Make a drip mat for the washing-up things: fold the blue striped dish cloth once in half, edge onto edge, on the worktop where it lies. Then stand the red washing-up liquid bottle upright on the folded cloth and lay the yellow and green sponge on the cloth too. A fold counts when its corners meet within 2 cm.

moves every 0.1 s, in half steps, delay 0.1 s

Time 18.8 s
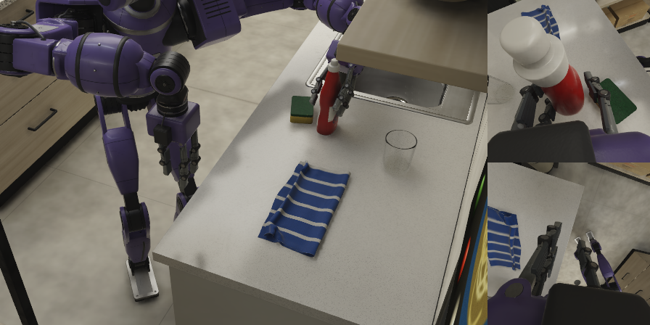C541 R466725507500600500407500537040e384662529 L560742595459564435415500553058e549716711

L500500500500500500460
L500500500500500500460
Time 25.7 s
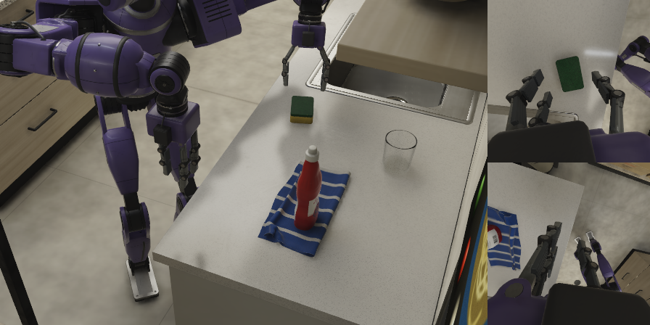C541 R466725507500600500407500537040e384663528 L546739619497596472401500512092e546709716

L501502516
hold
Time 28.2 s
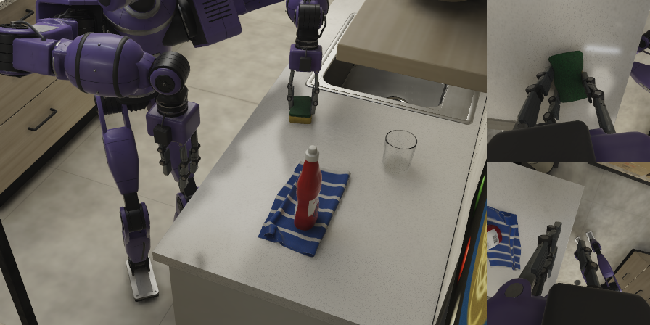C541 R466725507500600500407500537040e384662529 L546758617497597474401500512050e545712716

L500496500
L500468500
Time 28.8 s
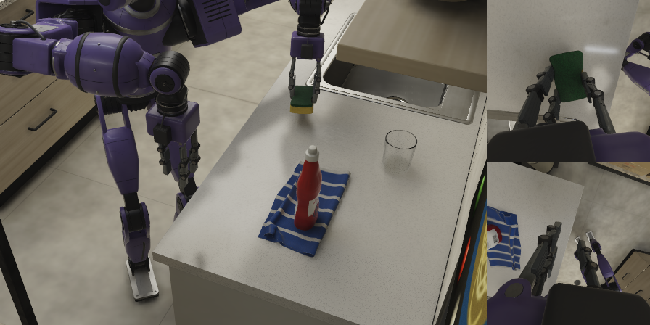C541 R466725507500600500407500537040e384662529 L546743611497597474401500513049e552705708

L510484398500510500500
L511498392500508500500
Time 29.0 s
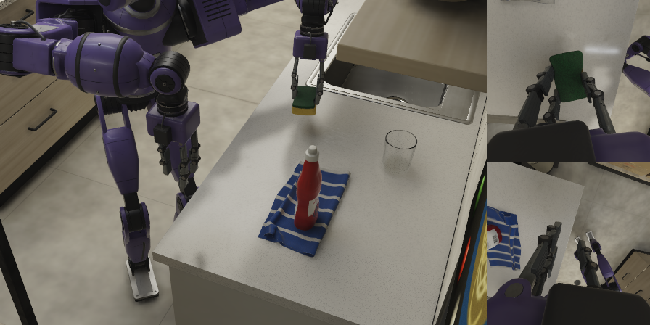C541 R466725507500600500407500537040e384662529 L547741600496597475401500517049e558699698

L511500392498508500500
L509500392498510500500
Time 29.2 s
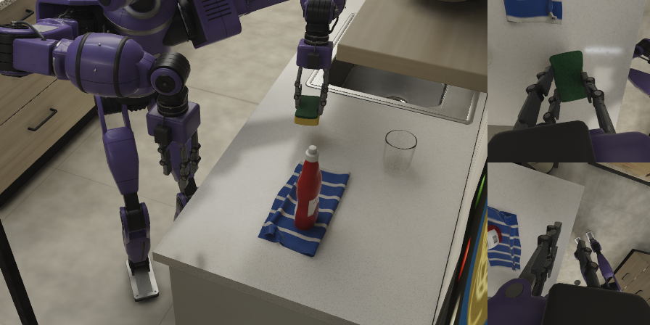C541 R466725507500600500407500537040e384662529 L549741588495597475402500520049e563692686

L509502392498508500500
L511502392498508498500
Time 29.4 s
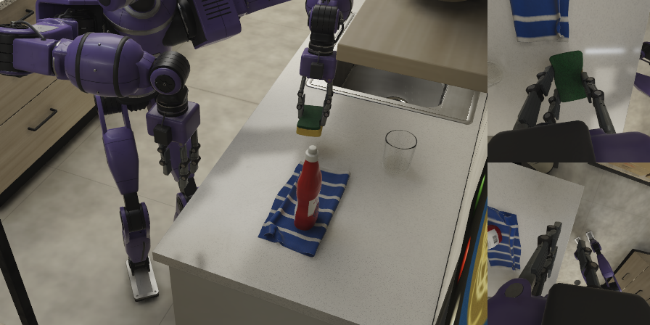C541 R466725507500600500407500537040e384662529 L549741576493597476403499523049e565685675

L511502392498508498500
L511502392498508498500
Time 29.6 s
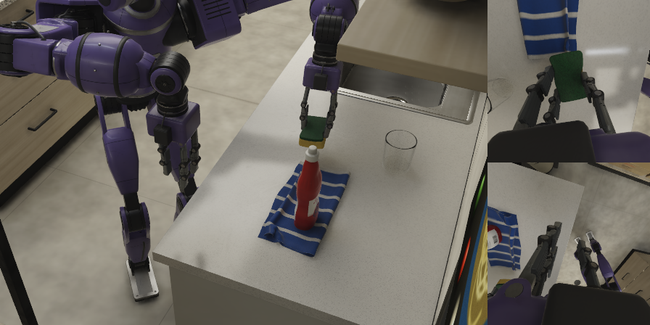C541 R466725507500600500407500537040e384662529 L551741564493597476404499527049e565679663

L512504394498510498500
L512514398498510498500e484470399
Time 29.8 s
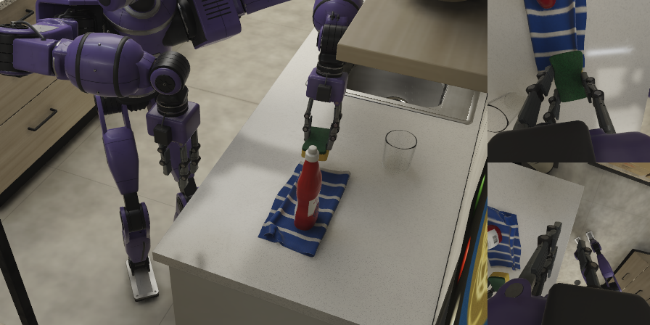C541 R466725507500600500407500537040e384662529 L552742553492597476405499530049e563673651

L510528406498508498500
L506548438
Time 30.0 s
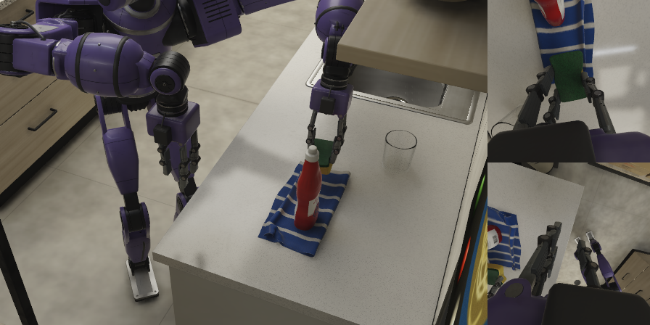C541 R466725507500600500407500537040e384662529 L553745542491597477406499534049e561671639

L504560469
L504556491
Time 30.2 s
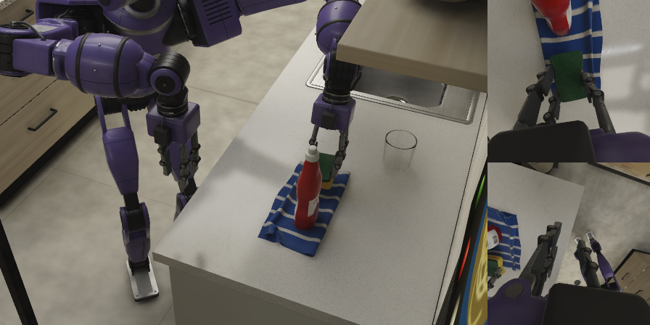C541 R466725507500600500407500537040e384662529 L553751538491597477406500534049e560671635

L504542499498500500500
L500524502
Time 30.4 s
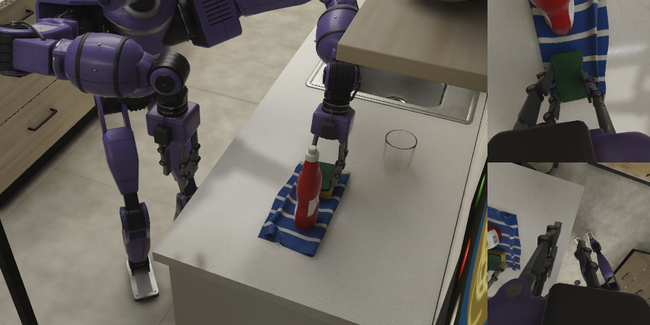C541 R466725507500600500407500537040e384662529 L553756538491597476406499534049e560672633

hold
hold
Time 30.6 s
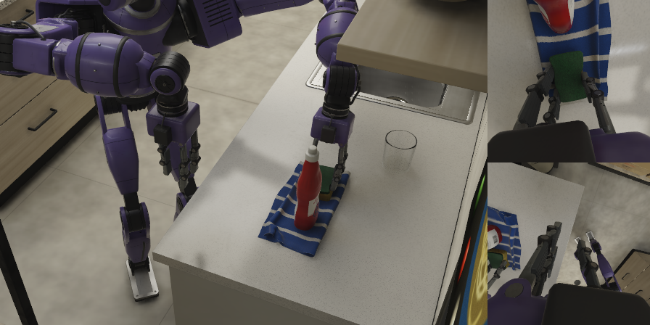C541 R466725507500600500407500537040e384662529 L553757538491597476406500534049e561673633

hold
L500500500500500500537
hold
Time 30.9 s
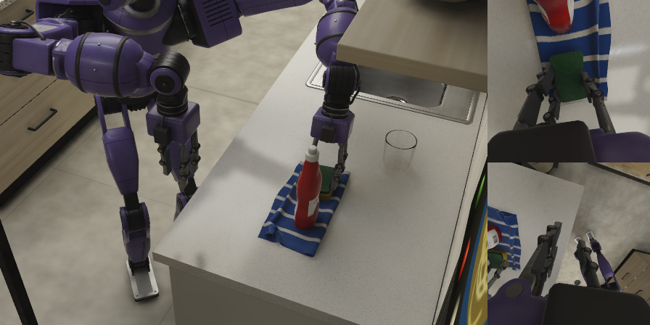C541 R466725507500600500407500537040e384662528 L553757538491597476406500534049e561673634

hold
hold
hold
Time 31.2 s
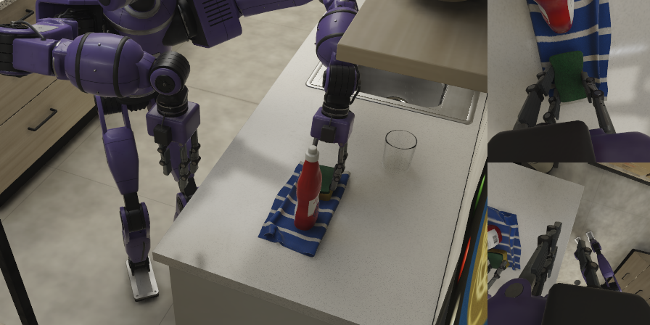C541 R466725507500600500407500537040e384662529 L553757538491597476406500534052e561673634

hold
hold
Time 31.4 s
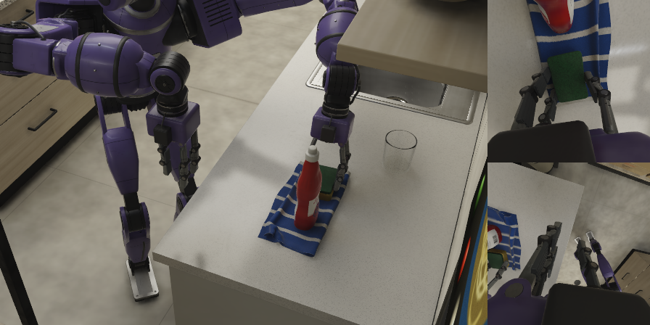C541 R466725507500600500407500537040e384662529 L553757538491597476406500534082e561673634

hold
L500496500
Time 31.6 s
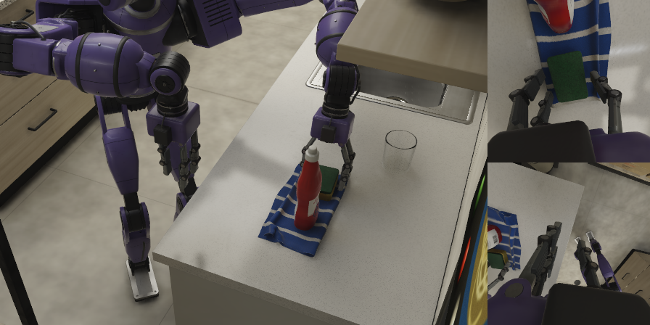C541 R466725507500600500407500537040e384662529 L553757538491597476406500534087e561673634

L503472505
L505446513
